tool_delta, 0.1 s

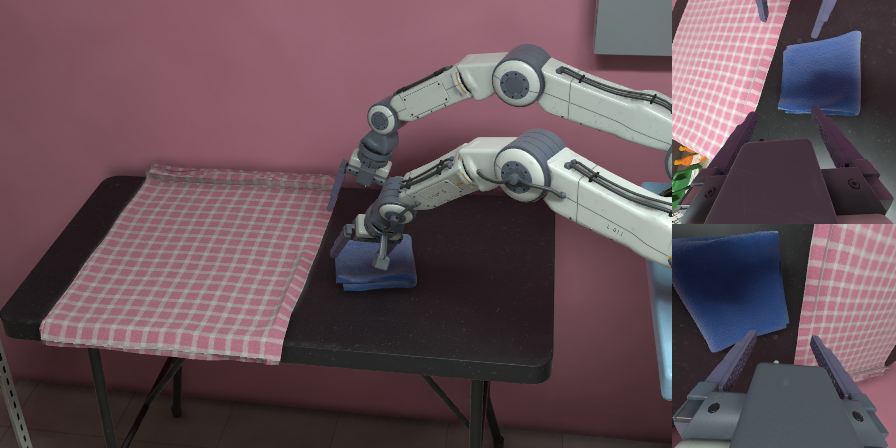R -21 1069 1755, -33 94 9, -92 -34 20, 80. L -13 1066 1595, -32 79 52, 95 26 19, 80. Camera 1915, -3 53 85, 100 5 0

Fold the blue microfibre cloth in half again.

R494468449506498532500 L486503440497490487500
